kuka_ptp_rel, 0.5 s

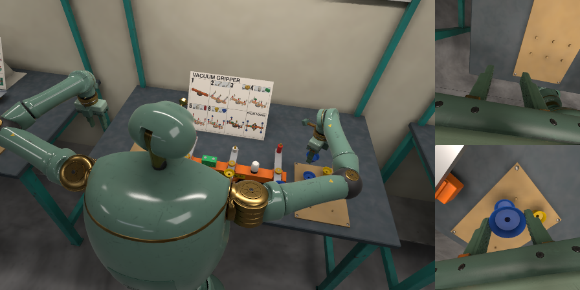R joints 87 68 -78 80 -131 112 95, 492 -494 148, 0 0 -100, 87 -50 1, 54. L joints 128 79 -109 115 142 -121 76, 391 402 242, 0 0 -100, -1 -100 0, 45. Torso joints 339. Base. Camera -354 -215 1019, 68 11 -72, 19 -98 3

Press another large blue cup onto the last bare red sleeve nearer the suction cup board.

R: PTP_REL {A1 5.14, A2 -11.50, A3 -0.09, A4 1.12, A5 -3.89, A6 7.84, A7 8.30}
R: GRIP(43.5)
